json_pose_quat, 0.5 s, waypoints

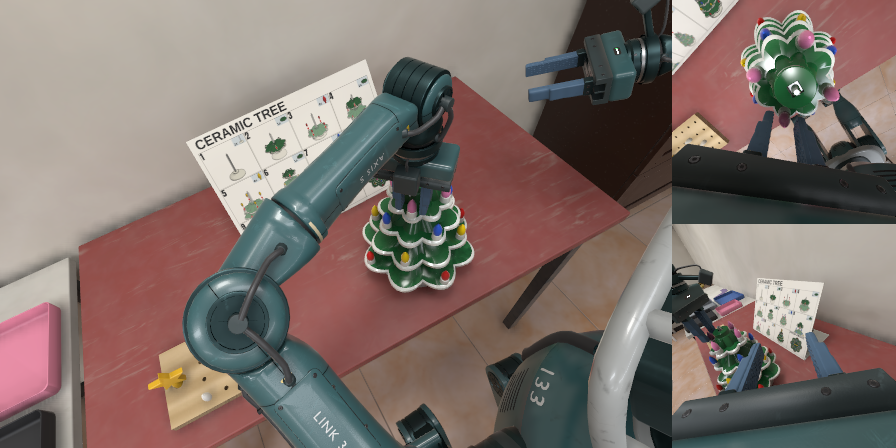R 484 -246 1112, 59 76 -26, 79 -61 0, 56. L 416 33 1050, 0 0 -100, -74 -67 0, 28. Base. Camera 128 231 1518, 56 -13 -82, -43 -89 -15
{"right": {"position": [0.484, -0.246, 1.112], "rotation": [0.268, -0.711, -0.350, -0.548], "gripper": 0.056}, "left": {"position": [0.416, 0.033, 1.050], "rotation": [0.000, -0.914, 0.406, -0.001], "gripper": 0.028}, "base": [0.000, 0.000, 0.000]}

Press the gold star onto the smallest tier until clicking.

{"right": {"position": [0.484, -0.246, 1.111]}, "left": {"position": [0.415, 0.036, 1.089], "rotation": [0.000, -0.913, 0.408, 0.000]}}
